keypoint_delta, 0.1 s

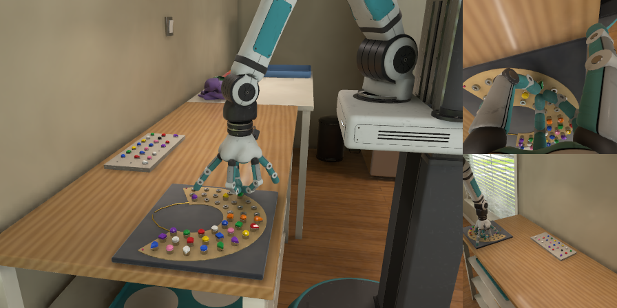R 19 409 860, 0 100 0, 20 0 -98, 8, tips 0 -12 131, 101 -33 138, 8 10 132, -7 10 132, -102 -33 138. Base. Camera 444, 0 34 94, 100 1 0

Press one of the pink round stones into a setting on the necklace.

R500498500501499496500499505t500501502i511496491m499499501r501499501l489496491 B500500500
